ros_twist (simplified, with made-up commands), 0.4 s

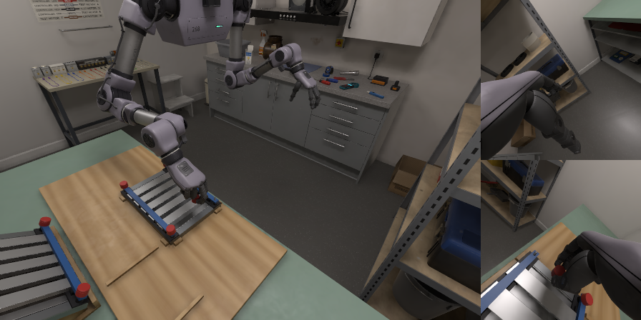R 427 -398 102, 0 -1 -100, 99 16 0, 18, tips 15 28 124, 22 61 126, 5 62 125, -12 43 56, -28 40 51. L 410 260 214, 0 0 -100, -100 0 0, 96, tips 15 12 123, 26 -105 124, 5 -106 125, -16 -106 122, -40 -102 103. Base. Camera 870 -701 634, -53 61 -60, 75 66 2

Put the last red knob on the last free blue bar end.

right_twist: {linear: {x: 0.042, y: 0.099, z: -0.002}, angular: {x: 0.00, y: 0.01, z: 0.66}}
right_gripper: {position: 0.003}
right_thumb: {thumb_x: 0.000, thumb_y: 0.000, thumb_z: 0.000}
right_index: {index_x: 0.000, index_y: 0.000, index_z: 0.000}
right_middle: {middle_x: 0.000, middle_y: 0.000, middle_z: 0.000}
right_ring: {ring_x: 0.000, ring_y: 0.000, ring_z: 0.000}
right_little: {little_x: 0.000, little_y: 0.000, little_z: 0.000}
left_twist: {linear: {x: 0.000, y: 0.000, z: 0.000}, angular: {x: 0.00, y: 0.00, z: 0.00}}
left_gripper: {position: 0.096}
left_thumb: {thumb_x: 0.000, thumb_y: 0.000, thumb_z: 0.000}
left_index: {index_x: 0.000, index_y: 0.000, index_z: 0.000}
left_middle: {middle_x: 0.000, middle_y: 0.000, middle_z: 0.000}
left_ring: {ring_x: 0.000, ring_y: 0.000, ring_z: 0.000}
left_little: {little_x: 0.000, little_y: 0.000, little_z: 0.000}
cmd_vel: {linear: {x: 0.000, y: 0.000}, angular: {z: 0.000}}
